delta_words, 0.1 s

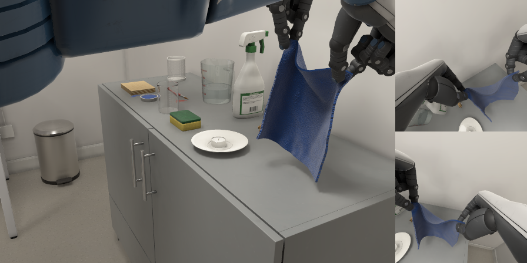R 264 158 676, -15 89 44, 94 -2 35, 0, tips 21 60 174, 23 81 176, 9 64 89, -14 61 80, -31 59 72. L 198 119 835, 3 100 -3, -87 1 -50, 0, tips 22 -55 178, 24 -76 179, 9 -64 89, -14 -60 79, -31 -60 72. Camera 412, 0 37 93, 100 0 0

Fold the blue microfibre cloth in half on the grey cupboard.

R right 12 up 14 near 3 tipnear 5 ccw 6 tipright 2t502506498i501494498m500500500r500500500l500500501 L left 3 down 10 away 6 cw 4 tipleft 1t500481494i502517494m500500500r500500500l501500500
